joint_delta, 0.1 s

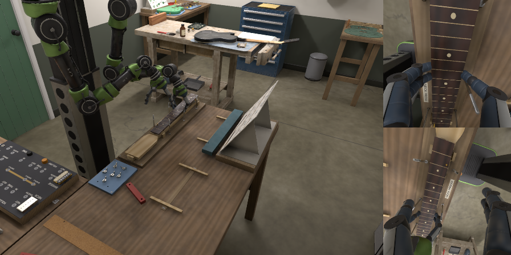R joints -60 5 115 -24 -88 -147, 336 143 1035, 0 0 -100, -93 -37 0, 126, tips 0 -75 146, 12 74 147, -12 74 147. L joints 18 -22 124 14 -65 161, 378 289 933, -1 -4 -100, 100 0 -1, 51, tips 0 34 145, 12 -34 146, -12 -34 147. Torso joints 744. Base. Camera 1113 -940 1787, -38 73 -57, 88 48 2

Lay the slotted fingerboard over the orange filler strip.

Rt500500500i500499501m500500500 L505501495509500496485t500469490i500527492m500528492
